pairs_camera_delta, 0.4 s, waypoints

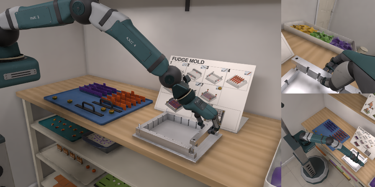R 238 124 801, 21 77 60, 76 25 -59, 14, tips 14 33 124, 23 62 125, 7 62 125. Base. Camera 1309, 0 -95 -33

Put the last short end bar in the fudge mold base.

position x=-1 y=+2 z=+0 rotation rx=-0.7 ry=-0.6 rz=+0.2 grip=-14 thumb thumb_x=+4 thumb_y=+25 thumb_z=-10 index index_x=-2 index_y=-12 index_z=-4 middle middle_x=-1 middle_y=-13 middle_z=-6 | base forward=+0 left=+0 turn_left=+0.0
